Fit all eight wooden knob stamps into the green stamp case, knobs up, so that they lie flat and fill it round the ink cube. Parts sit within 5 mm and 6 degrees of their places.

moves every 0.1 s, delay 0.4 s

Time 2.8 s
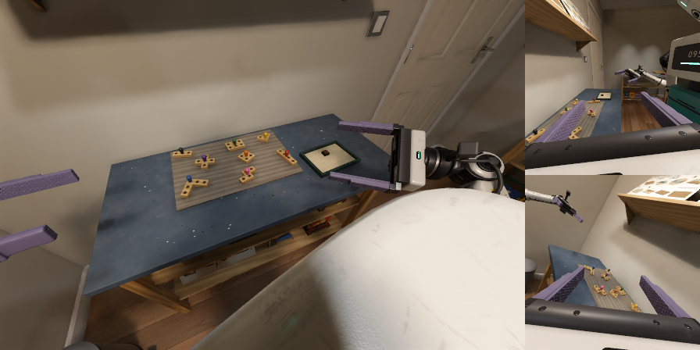C546 R543575337405507531526459588128e604596248 L421562293587510549550488414128e392584196 E465547

hold
B500500498
B500500494
B500500487
B500500480
B500500474
R501500500 B500500468
B500500462
L501500501 B500500457
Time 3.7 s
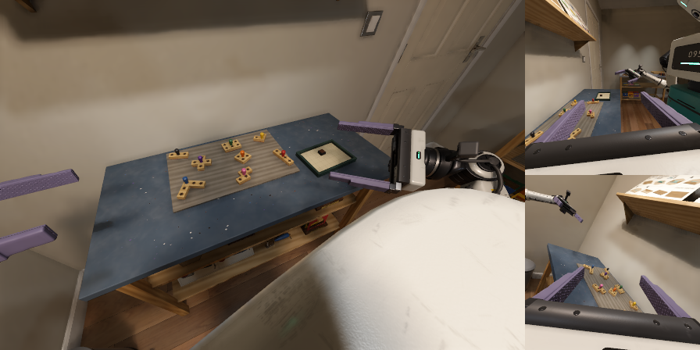C546 R543575337405507531526459588128e603596249 L421562293587510549550488414128e392584195 E465547

B500500451
B500500446
B500500441
B500500437
R501500500 B500500433
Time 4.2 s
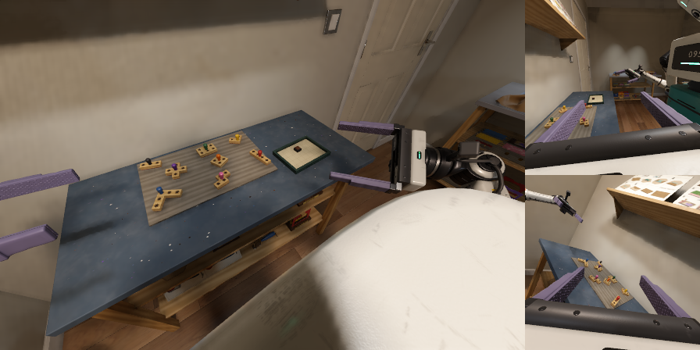C546 R544575337405507531526459588128e603596250 L421562293587510549549488414128e392584194 E465547

B500500429
B500500426
B500500424
L500500500500500500500 B500500422
B500500420
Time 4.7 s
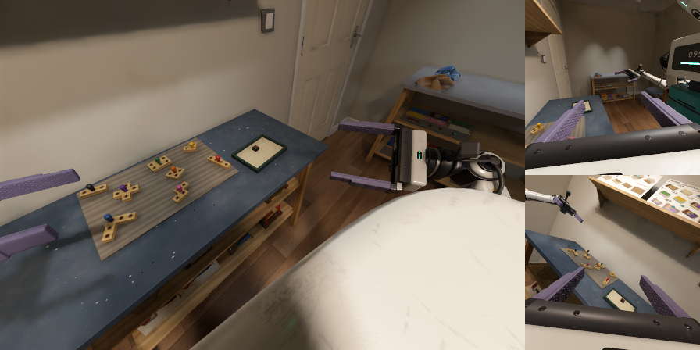C546 R544575337405507531526459588128e603596250 L422562293587510548549488414128e393585193 E465547

B500500418
B500500418
B500500418
L500500500 B500500418
B500500419
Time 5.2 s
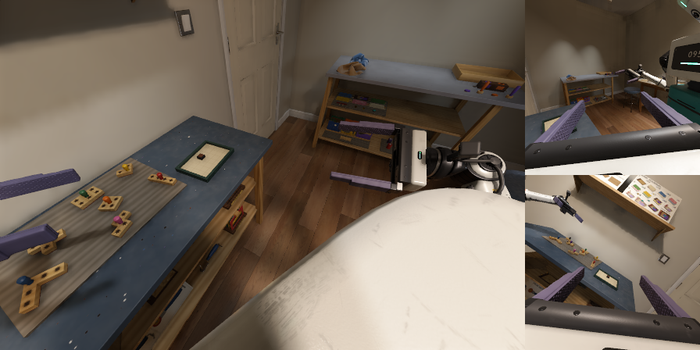C546 R544575337405507531526459588128e603596251 L422562293587510548549488414128e393584193 E465547

B500500420
B500500422
B500500424
B500500427
B500500431
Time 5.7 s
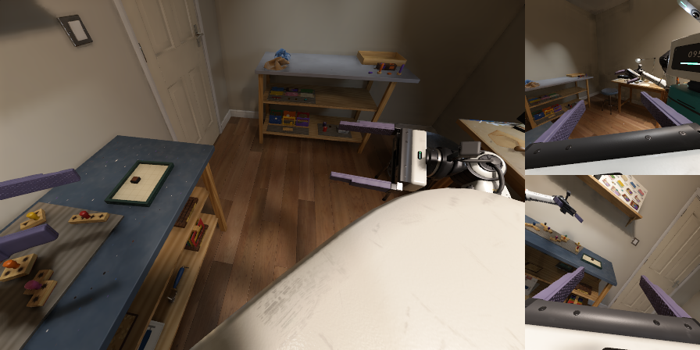C546 R544575337405507531526459588128e603596251 L422562293587510548549488414128e393584193 E465547

B500500435
B500500439
B500500443
R499500500 B500500448
B500500453
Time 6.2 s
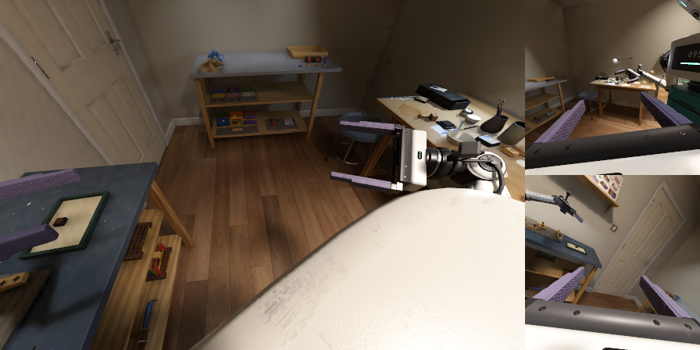C546 R544575337405507531526459588128e603596250 L422562293587510548549488414128e392584194 E465547

B500500458
B500500464
L499500499 B500500470
R499500500 B500500477
B500500483
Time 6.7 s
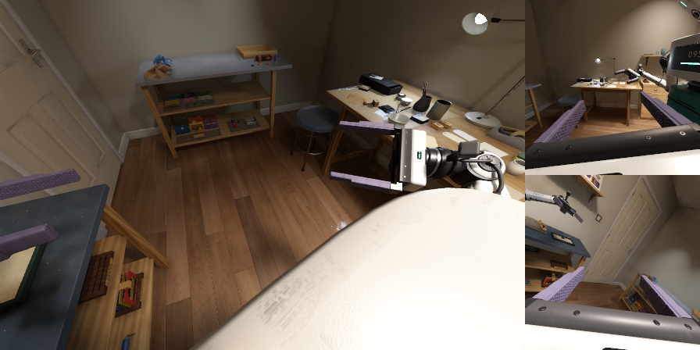C546 R544575337405507531526459588128e603596249 L422562293587510548549488414128e392584195 E465547

R499500500 B500500489
hold
B504500499
B513500500
B523500500
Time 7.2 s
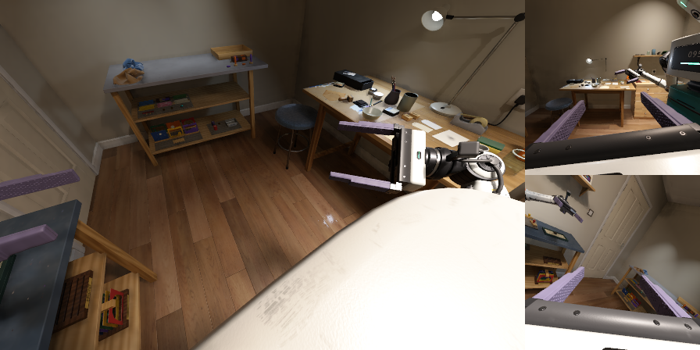C546 R543575337405507531526459588128e603596248 L421562293587510548549488414128e392584196 E465547

B533500500
B541500500
B548500500
B554500500
B560500500
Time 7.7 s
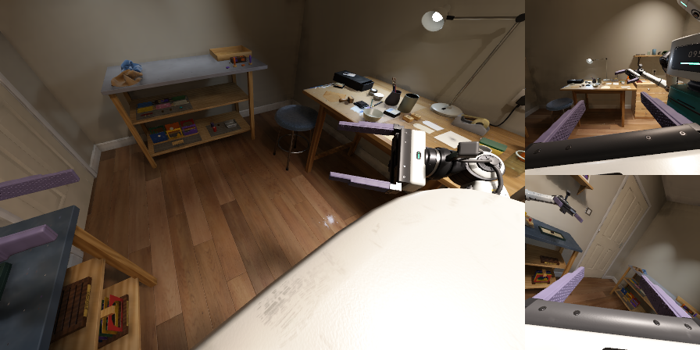C546 R543575337405507531526459588128e604596246 L421562293587510549549488414128e393585195 E465547

B563500499
B565500499
B566500500
B566500500
B563500500
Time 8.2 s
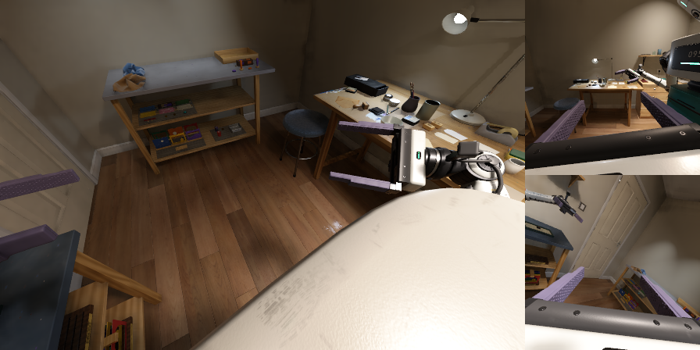C546 R543575337405507531526459588128e603596248 L421562293587510549549488414128e392584196 E465547

B559500500
B554500500
B549500500
B541500500
B533500500
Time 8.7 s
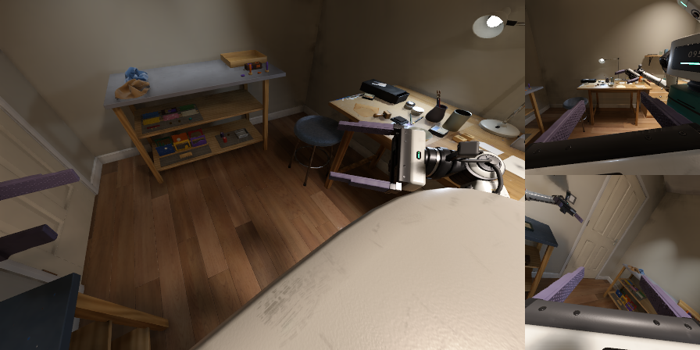C547 R543575337405507531526459588128e604596248 L421562293587510548549488414128e392584196 E465547

B524500500
B514500500
hold
B500500505
B500500514
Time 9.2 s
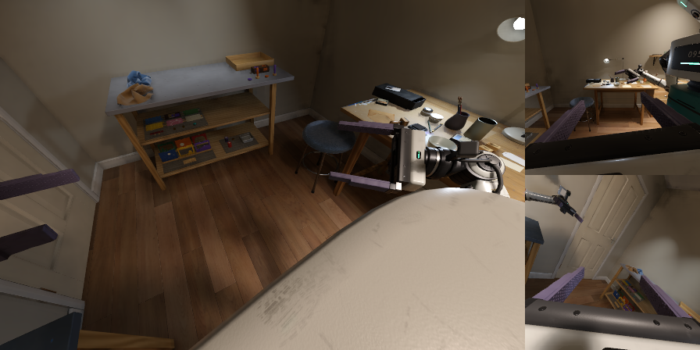C547 R543575337405507531526459588128e604596247 L421562293587510548549488414128e393584195 E465547

B500500525
L498501500 B500500534
R499500500 B501500542
R499500500 L500499499 B501500550
L500500500 B500500558
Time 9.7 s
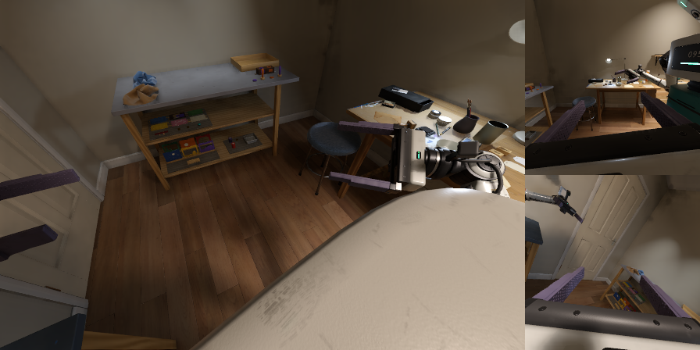C546 R543575337405507531526459588128e604596247 L421562293587510548549488414128e392584198 E465547

B500500564
L500500499 B500500569
R499500501 L499500500500499500500 B500500573
B500500576
B500500577
